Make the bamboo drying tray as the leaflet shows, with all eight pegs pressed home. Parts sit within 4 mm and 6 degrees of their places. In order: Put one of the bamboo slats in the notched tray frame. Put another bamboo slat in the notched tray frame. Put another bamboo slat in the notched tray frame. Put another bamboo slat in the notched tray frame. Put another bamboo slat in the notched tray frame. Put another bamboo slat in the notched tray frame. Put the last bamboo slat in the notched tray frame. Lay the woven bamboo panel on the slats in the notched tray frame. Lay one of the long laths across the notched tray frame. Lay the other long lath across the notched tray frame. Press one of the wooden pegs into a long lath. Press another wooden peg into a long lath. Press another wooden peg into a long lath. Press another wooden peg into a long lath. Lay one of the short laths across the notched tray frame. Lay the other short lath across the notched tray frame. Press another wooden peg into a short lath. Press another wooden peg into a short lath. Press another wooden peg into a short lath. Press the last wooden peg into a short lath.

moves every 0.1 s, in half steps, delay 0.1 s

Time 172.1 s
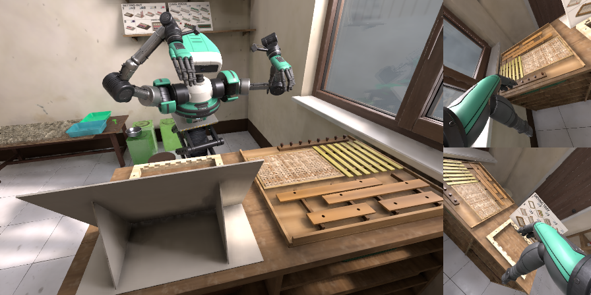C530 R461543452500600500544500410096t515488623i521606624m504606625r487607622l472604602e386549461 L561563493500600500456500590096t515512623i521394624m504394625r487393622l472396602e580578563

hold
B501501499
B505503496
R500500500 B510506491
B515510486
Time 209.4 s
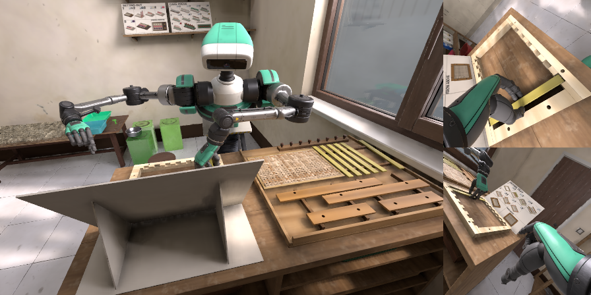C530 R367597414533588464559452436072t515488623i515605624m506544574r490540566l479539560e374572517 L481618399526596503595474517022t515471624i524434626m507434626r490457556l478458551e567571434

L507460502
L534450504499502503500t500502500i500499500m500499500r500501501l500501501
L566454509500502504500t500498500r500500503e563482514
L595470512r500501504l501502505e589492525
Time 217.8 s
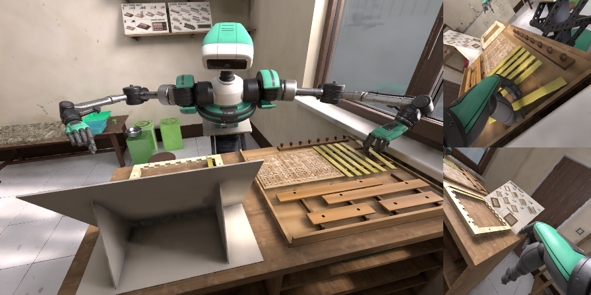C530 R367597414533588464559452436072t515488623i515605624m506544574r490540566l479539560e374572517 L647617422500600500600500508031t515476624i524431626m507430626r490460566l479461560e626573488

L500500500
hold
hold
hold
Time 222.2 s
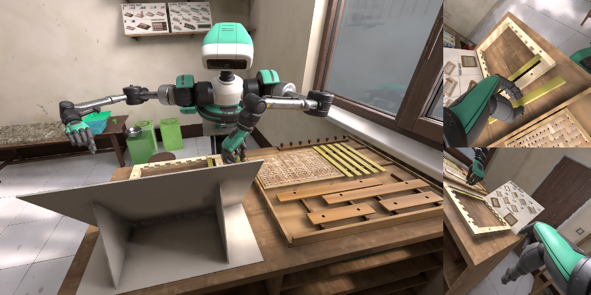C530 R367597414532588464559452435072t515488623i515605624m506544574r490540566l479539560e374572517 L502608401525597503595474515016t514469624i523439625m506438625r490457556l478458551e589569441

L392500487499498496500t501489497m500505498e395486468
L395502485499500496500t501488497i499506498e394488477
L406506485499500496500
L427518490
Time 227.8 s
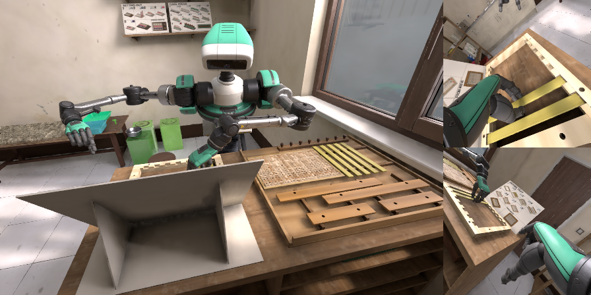C530 R367597414533588464559452436072t515488623i515605624m506544574r490540566l479539560e374572517 L471619397498600502597501522016t515470624i524439626m506438626r490458558l478459553e571580436

Lt501493498i500504499
Lt501494499i500503499m500503499
hold
Lm500502499r500501501
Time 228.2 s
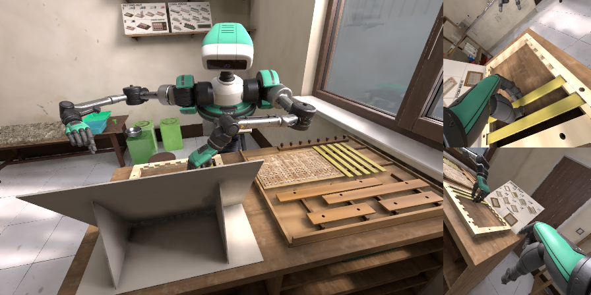C530 R367597414533588464559452436072t515488623i515605624m506544574r490540566l479539560e374572517 L471619397498600502597501522017t515470624i524439626m507438626r490458559l478459553e571580436

Lt500495498l501500501
Lr500501501
Lt500496499i499502499r500500502l501501502
Lt501493499i499503499m500503499
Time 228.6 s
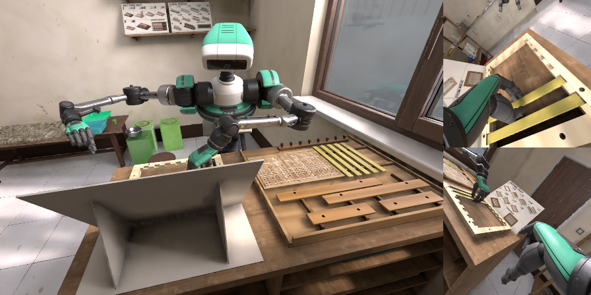C530 R367597414533588464559452436072t515488623i515605624m506544574r490540566l479539560e374572517 L471619397498600502597501522017t515470624i524439625m507438626r490459560l479459554e571580435

Lt501489497i499505498m499505498r500499500l500501500
Lt502485496i499507498m499506498r500499497l500499498
Lt501487496
Lt501488497l500499498
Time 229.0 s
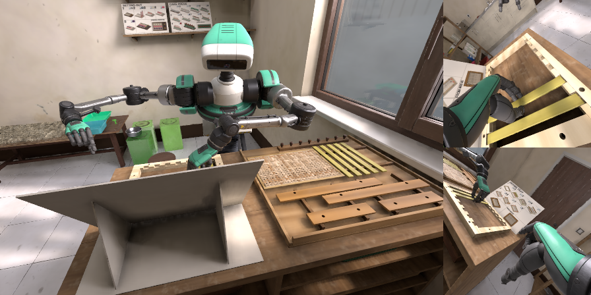C530 R367597414533588464559452436072t515488623i515605624m506544574r490540566l479539560e374572517 L471619397498600502597501522016t515469624i524439625m506438626r490458559l479460554e571580435

Lt501489497i499506499m500505498r500499498l500499498
hold
Lt501490497r499499498
Lt501492498i499505498m500504498
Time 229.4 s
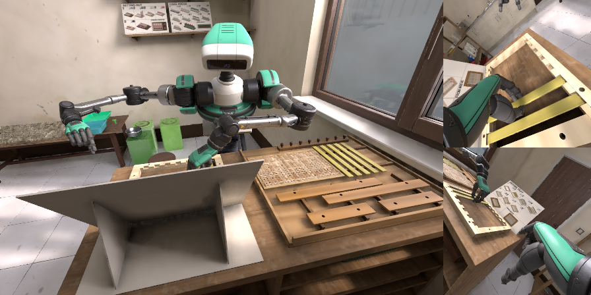C530 R367597414533588464559452436072t515488623i515605624m506544574r490540566l479539560e374572517 L471619397498600502597501522016t515469624i524439626m506438626r490457557l478458552e571580435

Lt501493498i500504498
Lt501494499i500503499m500502499r500501501l500501501
Lt501493498m500503499r500501502
Lt500496500i499502500m500501500r500500501l500500501
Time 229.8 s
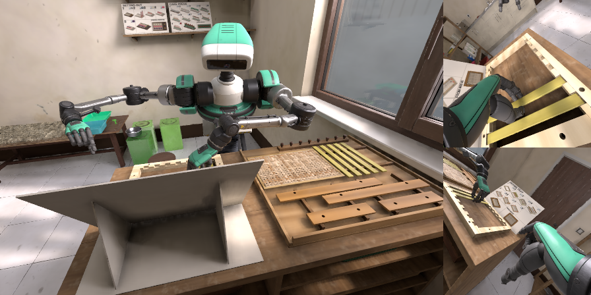C530 R367597414533588464559452436072t515488623i515605624m506544574r490540566l479539560e374572517 L471619397498600502597501522017t515470624i524439626m506438625r490457557l478459552e571580435

Lt499500500i499500500m500501500r500499499l500499499
Lt500501500i500499500m500499500
Lt500501499i500498499m500498499
Lt500502500i500498500
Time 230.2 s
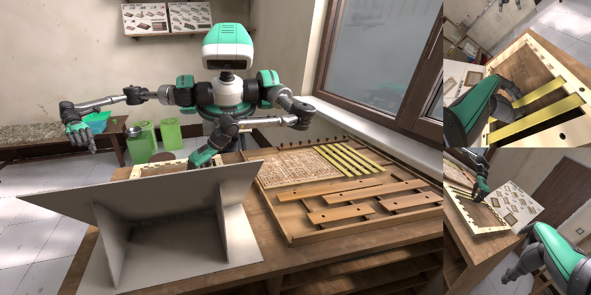C530 R367597414533588464559452436072t515488623i515605624m506544574r490540566l479539560e374572517 L471619397498600502597501522019t514471625i524438626m507437626r490457557l478458551e571580435

Lt500503500i500497500m500497500
Lt500502500i500497500r500501501l501500501
Lr500500503l501503503
L500498500r500502505l501501503
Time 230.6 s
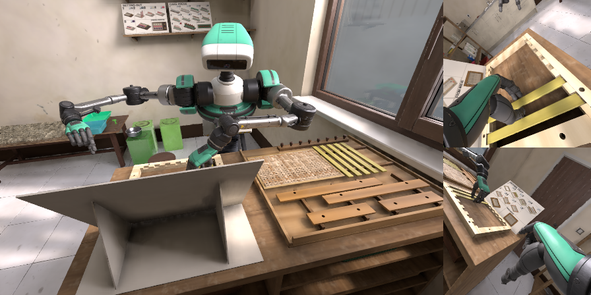C530 R367597414533588464559452436072t515488623i515605624m506544574r490540566l479539560e374572517 L471619397498600502597501522024t514474624i524435625m507434625r490457557l478458552e571580435

L500496500t501499500i500499500r500501503l501502505
L500486500r500503504
L500468500r500502504l500501504
L514452503l500500502
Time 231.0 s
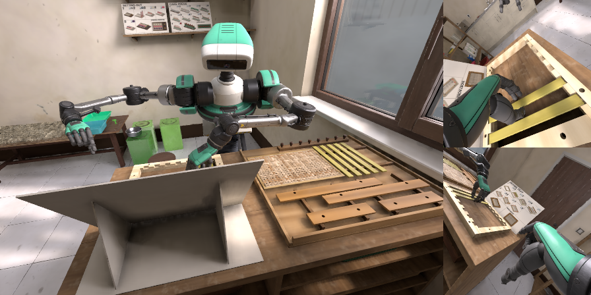C530 R367597414533588464559452436072t515488623i515605624m506544574r490540566l479539560e374572517 L471617397498600502597501522024t515473624i524433625m507434625r490460562l479461557e571579435

L542446507r500500502l500500502
L573456510e563482518
L596476514500502500500r500499501e582492528
L606492514e590502538
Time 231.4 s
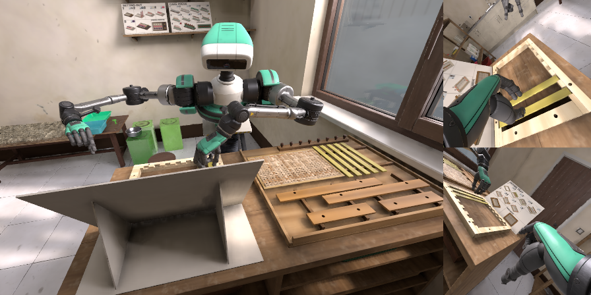C530 R367597414533587464559452436072t515488623i515605624m506544574r490540566l479539560e374572517 L481607398498600501597502522024t515473624i524433625m507434625r490460565l478461559e578575437

L608502513e588510543
L608500513e582508550
L611500515e578506556
L612500516501502497500e575502559
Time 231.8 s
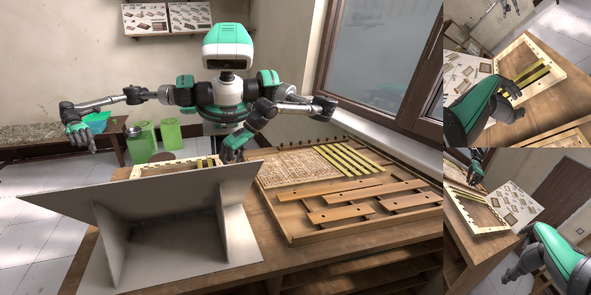C530 R367597414533588464559452436072t515488623i515605624m506544574r490540566l479539560e374572517 L504607401498600501598502522024t515473624i524433625m507434625r490460566l478461560e596576446

L612502516e570502563
L612504516e562502566
L611500515e557498570
L612502516500502500500e551496570
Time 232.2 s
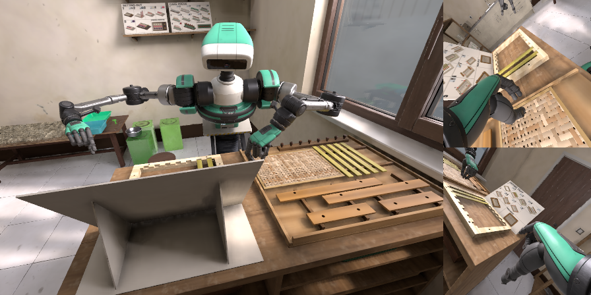C530 R367597414533588464559452436072t515488623i515605624m506544574r490540566l479539560e374572517 L527607405499600501598501521024t515473624i524433625m507434625r490460566l478461560e611577460

L611502515e545494571
L611502515
L611502515501502497500
L610500517
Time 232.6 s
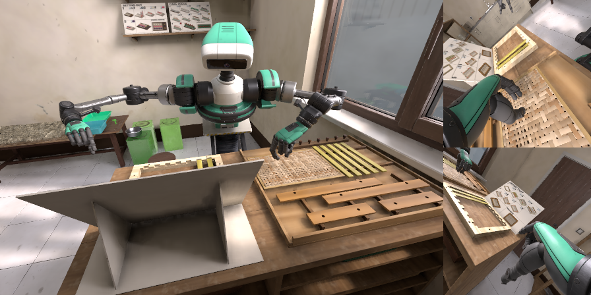C530 R367597414533588464559452436072t515488623i515605624m506544574r490540566l479539560e374571517 L551607408498600500598502520024t515473624i524433625m507434625r490460566l478461560e621576475

L609498515
L609500515
L609500515
L609500515502502499500
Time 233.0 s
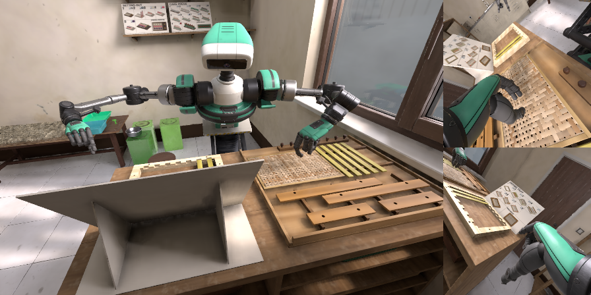C530 R367597414533588464559452436072t515488623i515605624m506544574r490540566l479539560e374571517 L574607411499600500598501520024t515473624i524433625m507434625r490460566l478461560e626574488

L608500513
L608502513499502498500
L609502515
L609500515
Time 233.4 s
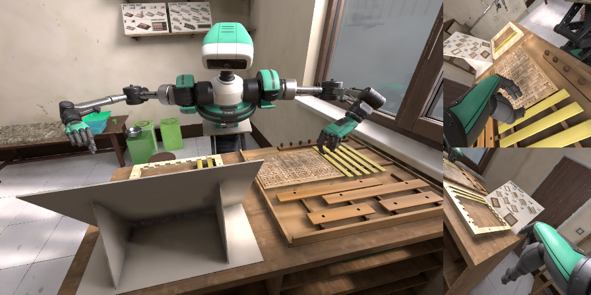C530 R367597414533588464559452436072t515488623i515605624m506544574r490540566l479539560e374571517 L597607414499600500598501518024t515473624i524433625m507434625r490460566l478461560e628572496

L609500515
L606500514
L602502514
L588508511501502497500
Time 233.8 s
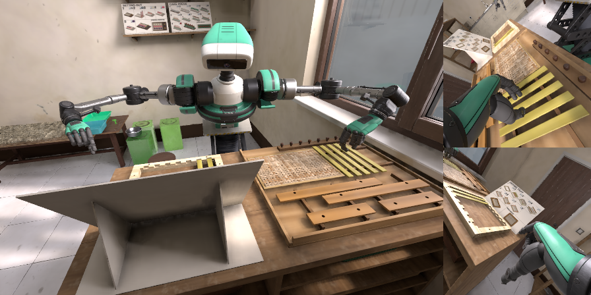C530 R367597414533588464559452436072t515488623i515605624m506544574r490540566l479539560e374571517 L619607418499600500598501518024t515473624i524433625m507434625r490460566l478461560e628571499

L568518508
L543524505
L520526503
L504520500
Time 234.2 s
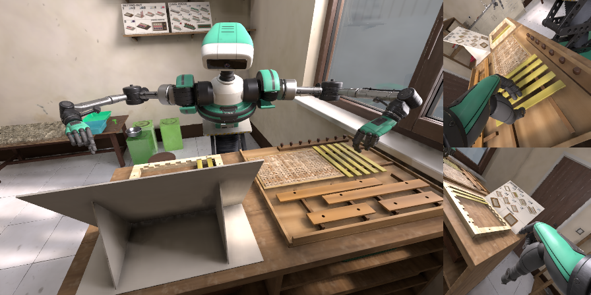C530 R367597414533588464559452436072t515488623i515605624m506544574r490540566l479539560e374571517 L632611419499600500598501518024t515473624i524433625m507434625r490460566l478461560e628572496

L500510500
hold
hold
hold
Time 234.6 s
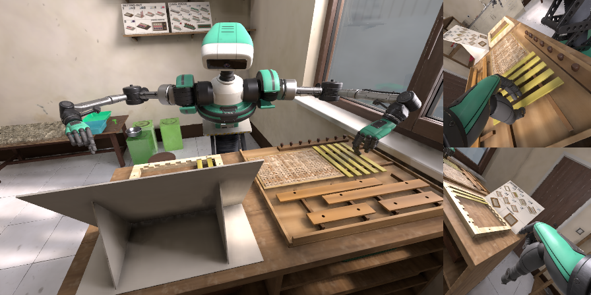C530 R367597414533588464559452436072t515488623i515605624m506544574r490540566l479539560e374571517 L632613420500600500598500518024t515473624i524433625m507434625r490460566l478461560e628572496

hold
hold
hold
hold
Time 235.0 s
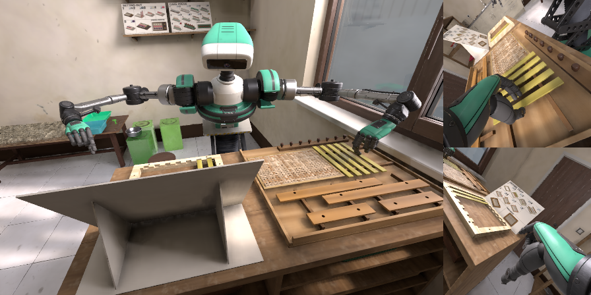C530 R367597414533588464559452436072t515488623i515605624m506544574r490540566l479539560e374571517 L632613420500600500598500518024t515473624i524433625m507434625r490460566l478461560e628572496

hold
hold
hold
hold
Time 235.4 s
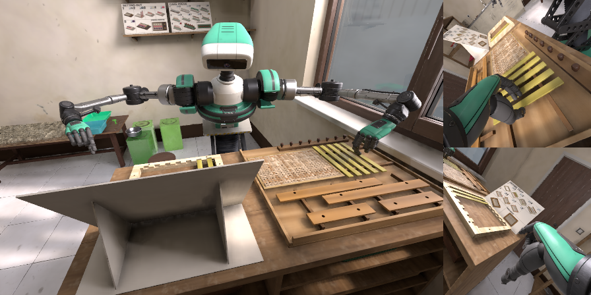C530 R367597414533588464559452436072t515488623i515605624m506544574r490540566l479539560e374571517 L632613420500600500598500518024t515473624i524433625m507434625r490460566l478461560e628572496

hold
hold
hold
hold
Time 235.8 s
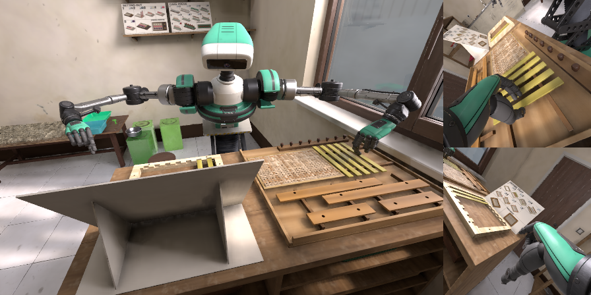C530 R367597414533588464559452436072t515488623i515605624m506544574r490540566l479539560e374571517 L632613420500600500598500518024t515473624i524433625m507434625r490460566l478461560e628572496

hold
hold
hold
hold
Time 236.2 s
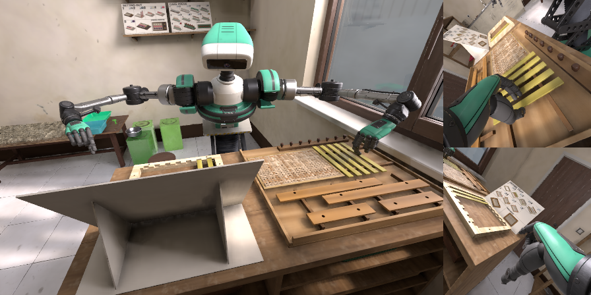C530 R367597414533588464559452436072t515488623i515605624m506544574r490540566l479539560e374571517 L632613420500600500598500518024t515473624i524433625m507434625r490460566l478461560e628572496

hold
hold
hold
hold
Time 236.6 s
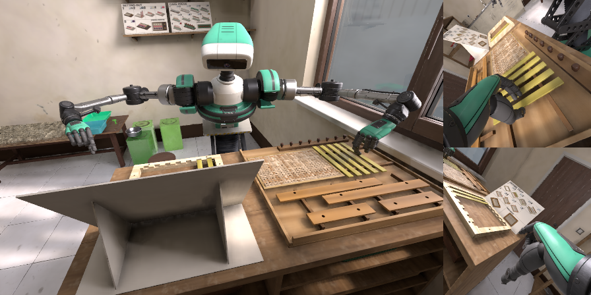C530 R367597414533588464559452436072t515488623i515605624m506544574r490540566l479539560e374571517 L632613419500600500598500518024t515473624i524433625m507434625r490460566l478461560e628572496

hold
hold
hold
hold
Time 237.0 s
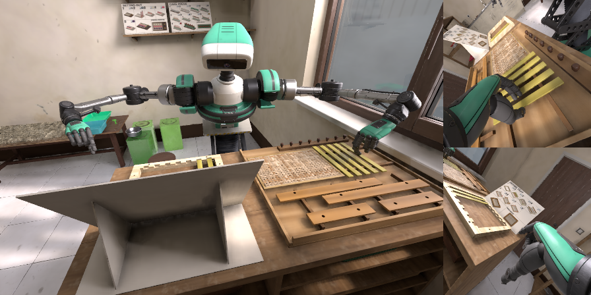C530 R367597414533588464559452436072t515488623i515605624m506544574r490540566l479539560e374571517 L632613420500600500598500518024t515473624i524433625m507434625r490460566l478461560e628572496

hold
hold
hold
hold
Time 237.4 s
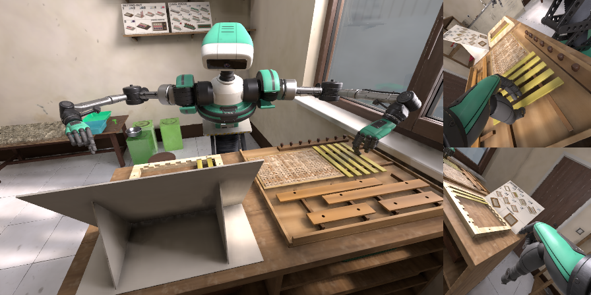C530 R367597414533588464559452436072t515488623i515605624m506544574r490540566l479539560e374571517 L632613420500600500598500518024t515473624i524433625m507434625r490460566l478461560e628572496

hold
hold
hold
hold
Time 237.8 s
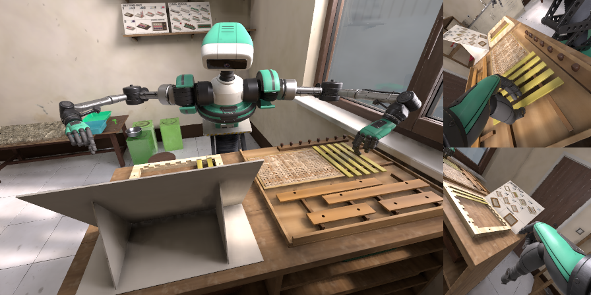C530 R367597414533588464559452436072t515488623i515605624m506544574r490540566l479539560e374571517 L632613420500600500598500518024t515473624i524433625m507434625r490460566l478461560e628572496

hold
hold
L503508501t500503500i500497500m500497500
L507516502
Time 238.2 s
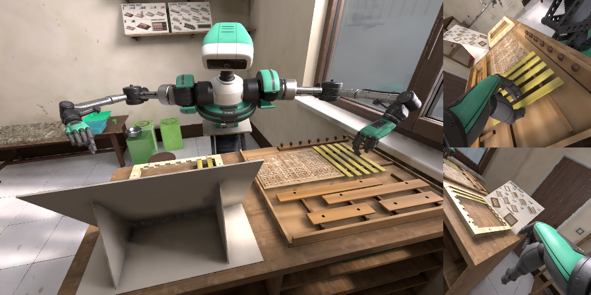C530 R367597414533588464559452436072t515488623i515605624m506544574r490540566l479539560e374571517 L632613419500600500598500518024t515473624i524433625m507433625r490460566l478461560e628572496

L507516502i500498500
L503510501
L507504502
L511500502
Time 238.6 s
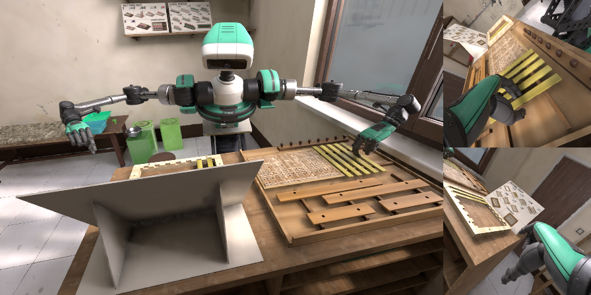C530 R367597414533588464559452436072t515488623i515605624m506544574r490540566l479539560e374571517 L634616420500600500598500518030t515475624i524431625m507431625r490460566l478461560e628573496

L514500503
L512500504
L504502500
L495504498
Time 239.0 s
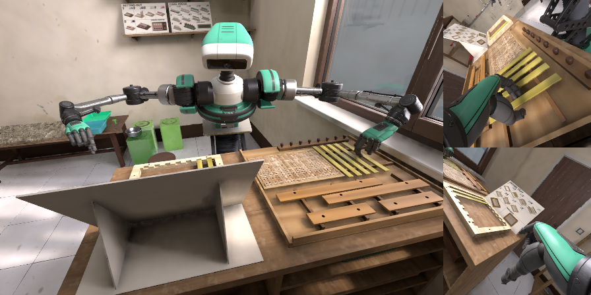C530 R367597414533588464559452436072t515488623i515605624m506544574r490540566l479539560e374571517 L636616420500600500598500518030t515476624i524431625m507431625r490460566l478461560e628573496

L493506498
hold
L500502500498498501500
L500500500
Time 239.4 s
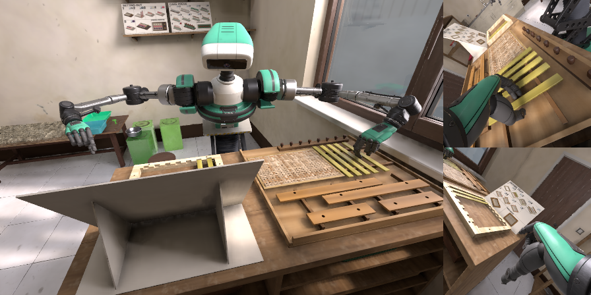C530 R367597414533588464559452436072t515488623i515605624m506544574r490540566l479539560e374571517 L635617420500600500598500518030t515476624i524431625m507431625r490460566l478461560e628573496

L501500502500500500500
hold
hold
hold
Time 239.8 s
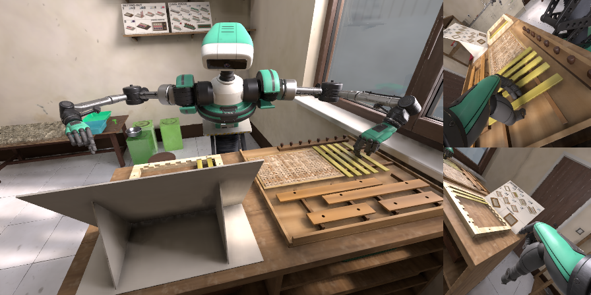C530 R367597414533588464559452436072t515488623i515605624m506544574r490540566l479539560e374571517 L635618420500600500598500518030t515476624i524431625m507431625r490460566l478461560e628573496

hold
Lt500495500i500505500m500505500
hold
Lt500495500i500505500m500505500
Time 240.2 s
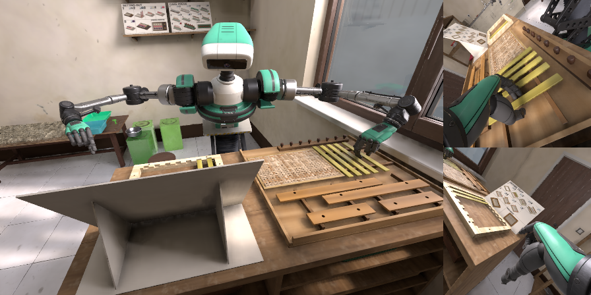C530 R367597414533588464559452436072t515488623i515605624m506544574r490540566l479539560e374571517 L635618420500600500598500518025t515473624i524433625m507433625r490460566l478461560e628573496

Lt500496500i500504500m500504500
Lt501491498i499505499m499505499r500500499l501500499
Lt502480493i499510497m499510496r500500497l501500497
Lt503475490i498512495m499512494
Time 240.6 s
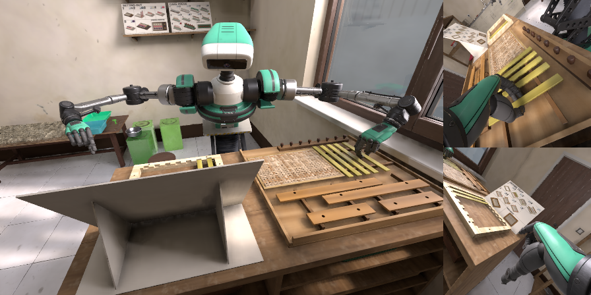C530 R367597414533588464559452436072t515488623i515605624m506544574r490540566l479539560e374571517 L635618420500600500598500518017t515469624i523437625m506437625r490460565l479461559e628573496

Lt502479492i499511496m500510495r500500497l501500497
Lt501480493r500500497l501500497
Lt501481494
L498488501t501482494i498510497m499510496r500500497l500500498
